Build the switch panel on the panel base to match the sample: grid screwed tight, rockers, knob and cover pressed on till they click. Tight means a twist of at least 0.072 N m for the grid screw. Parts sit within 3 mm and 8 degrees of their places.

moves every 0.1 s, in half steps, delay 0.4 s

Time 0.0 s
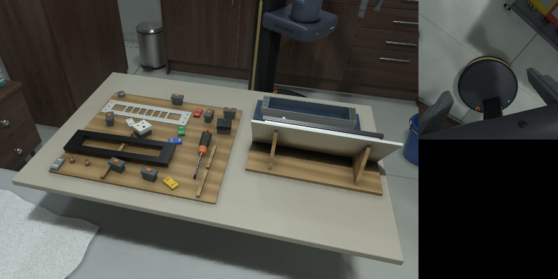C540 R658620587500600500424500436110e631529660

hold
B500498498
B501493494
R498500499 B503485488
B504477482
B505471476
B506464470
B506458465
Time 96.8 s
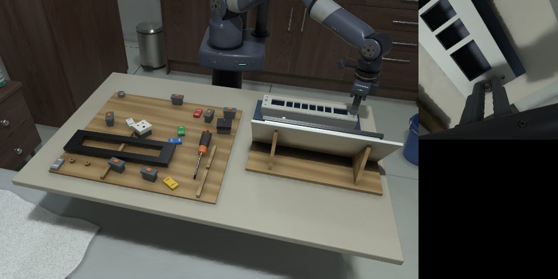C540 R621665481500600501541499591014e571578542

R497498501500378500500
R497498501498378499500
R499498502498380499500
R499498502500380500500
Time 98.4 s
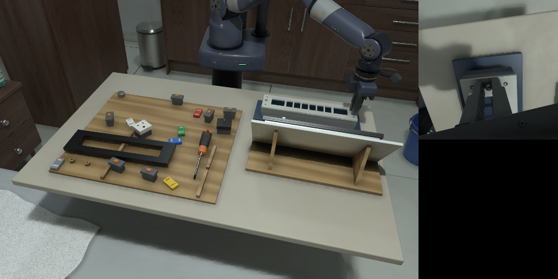C540 R621665481501600501503501400014e571577543

R499498502498380499500
R499498502498378499500
R497498501500380500500
R497498501500408500500
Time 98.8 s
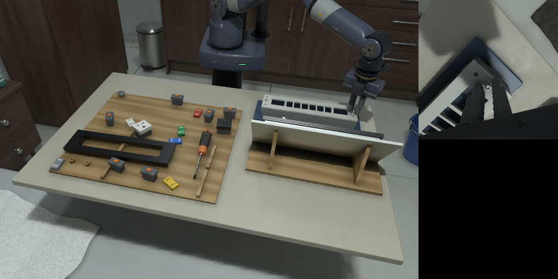C540 R621665481500600501580500440014e571578543

R499498502500454500500
hold
hold
hold
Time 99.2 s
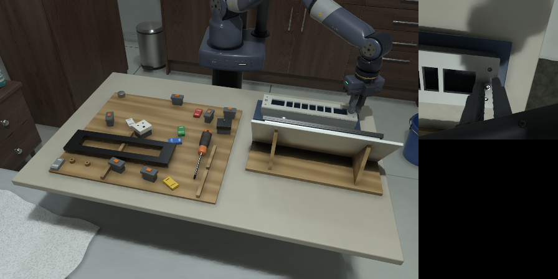C540 R621665481500600500597500526014e571577543

R497498501500500500486
hold
hold
hold
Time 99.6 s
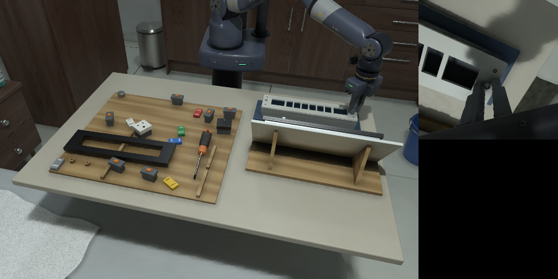C540 R621665481500600500589500545014e571578543

R499498502500528500500
R499498502500576500500
R499498502501608498500
R499498502498616499500
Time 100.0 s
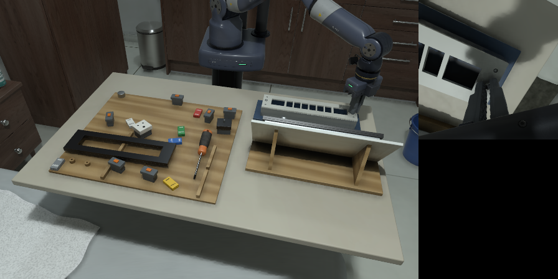C540 R621665481500600500589500545008e571578543

R499498502500620500500
R499498502501620498500
R501498503501622498500
R501498503500620500500
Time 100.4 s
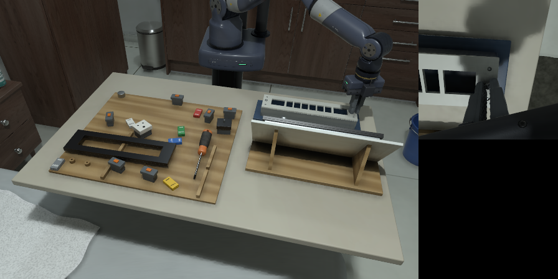C540 R621665481500600501600500499008e571578542

R501498503500620500500
R501498503501620498500
R501498503501620498500
R502498501501622498500
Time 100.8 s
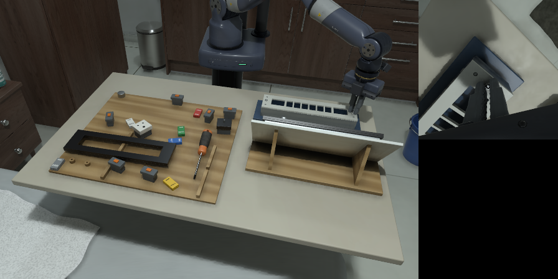C540 R620665481500600500561500421008e571577543

R502498501500620500500
R502498501500620500500
R502498501499622497500
R500498500499622497500
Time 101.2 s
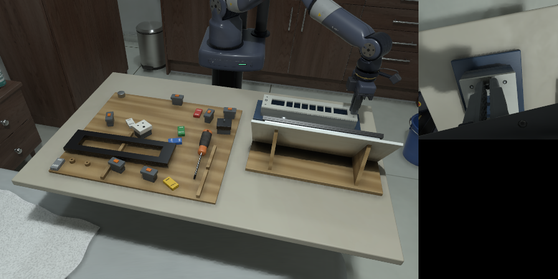C540 R620665481500600500476500403008e571577543

R500498500500618500500
R500498500500620500500
R500498500498620499500
R500498500498622499500
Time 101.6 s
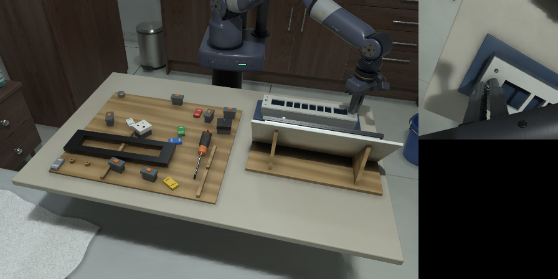C540 R620665481500600501409500459008e571577543

R500498500501620498500
R500498500501622498500
R499498502500620500500
R499498502500620500500
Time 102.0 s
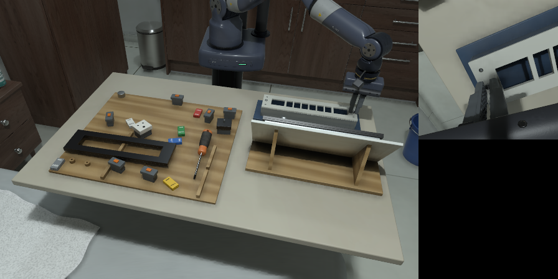C540 R621665481500600500411500545008e571578543

R497498501500620500500
R497498501500620500500
R499498502500594500500
R499498502500546500500
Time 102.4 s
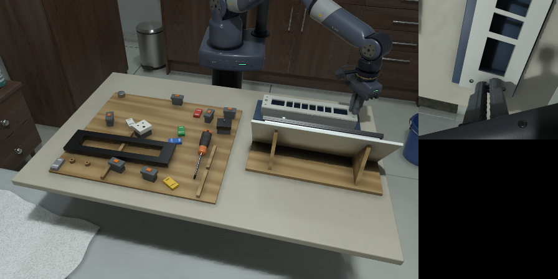C540 R621665481500600501480499598008e571578543

hold
hold
R499498502500500500514
R499498502500500500506
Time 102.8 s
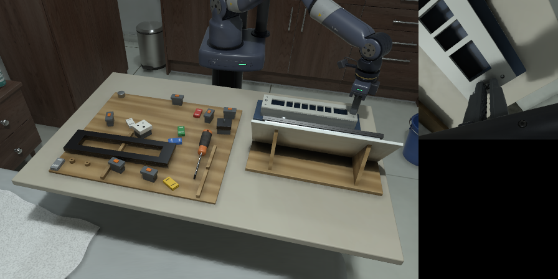C540 R621665481500600500558500581008e571577543

hold
hold
R497498503500492500500
R497498501500450500500
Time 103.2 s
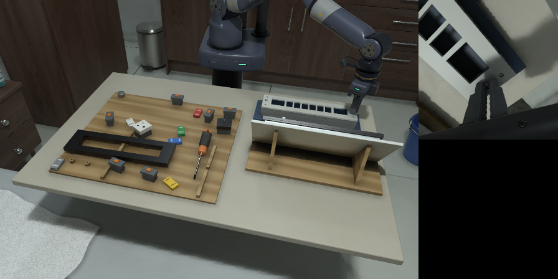C540 R621665481500600500562500578010e571578543

R497498501498406499500
R497498501498384499500
R499496502500378500500
R499498502500380500500
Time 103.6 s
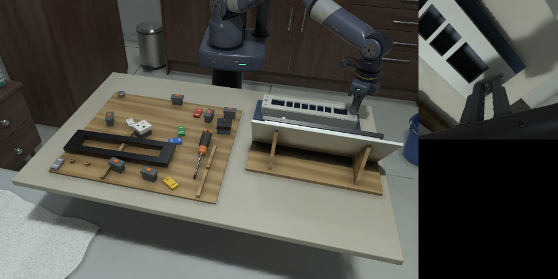C540 R621665481500600501561500580014e571578543

R499498502500378500500
R497498501500380500500
R497498501500380500500
R499498502500380500500
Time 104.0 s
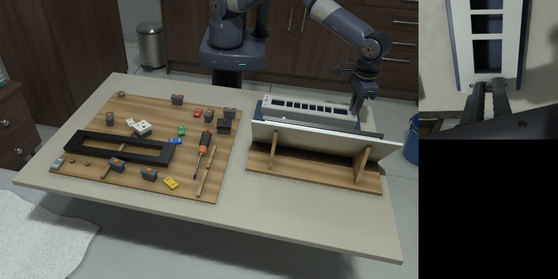C540 R621665481500600500487500599014e571577543

R499498504500378500500
R499498504500380500500
R497498501498382499500
R497498501498380499500
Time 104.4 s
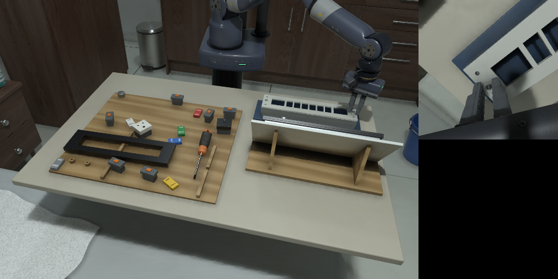C540 R621665481500600500414500551014e571578543

R497498501500380500500
R499496502500380500500
R499498502500380500500
R499498502498380499500
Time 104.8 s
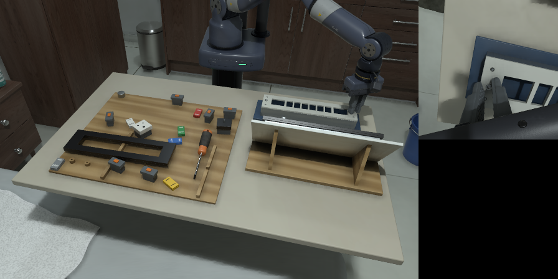C540 R621665481500600500407500464014e571577543

R499498502498378499500
R497496501500380500500
R497498501499380502500
R497500501498378499500
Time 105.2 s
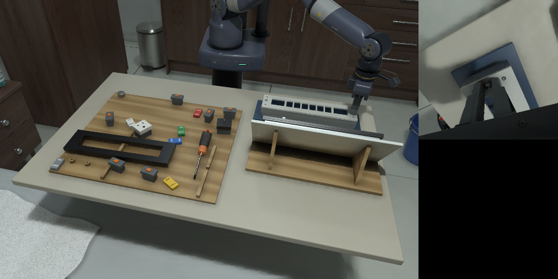C540 R621665481500600501481501402014e571577543

R499498502498380499500
R499496502498382499500
R499498502500380500500
R497498501500380500500
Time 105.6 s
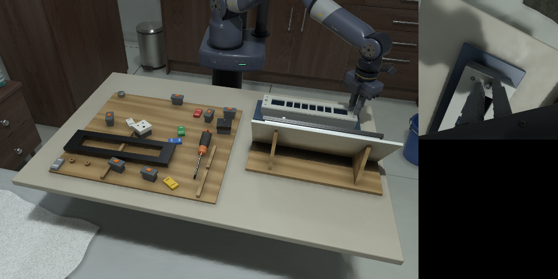C540 R621664481500600501556500417014e571578542

R497498501498386499500
R499498502498430499500
R499498502500474500500
R499498502500496500500
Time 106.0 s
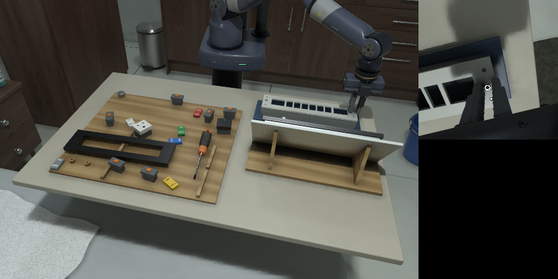C540 R621665481500600501600500503014e571578542

hold
R497498503500500500486
hold
hold
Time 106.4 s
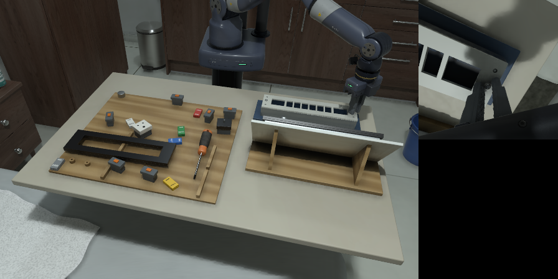C540 R621665481500600500590499545014e571577543

R499498502
R499498502500510500500
R499498502500550500500
R499498502500594500500
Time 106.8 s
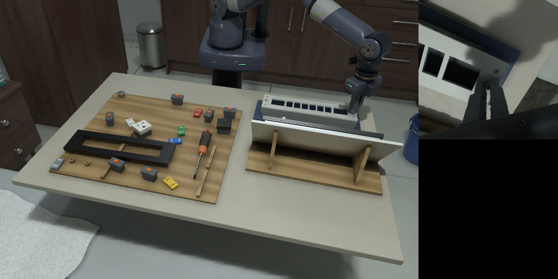C540 R621665481500600501589499545008e571577543

R499498502500616500500
R499498502500622500500
R499498502500622500500
R499498502500620500500
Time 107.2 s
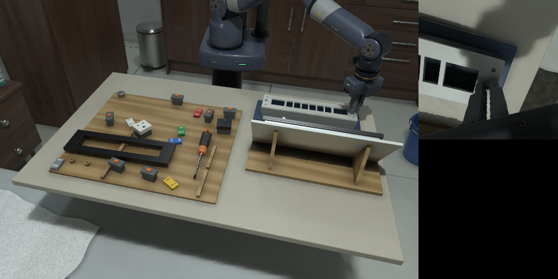C540 R621665481500600500599500511008e571577543

R499498502500620500500
R499498502500620500500
R499498502501620498500
R499498502501622498500
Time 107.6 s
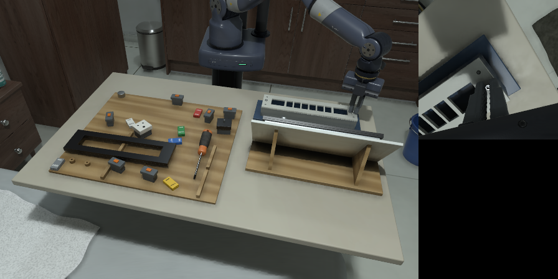C540 R621665481500600500570500429008e571577543

R499498502501622498500
R499498502500622500500
R499498502500620500500
R499498502501620498500
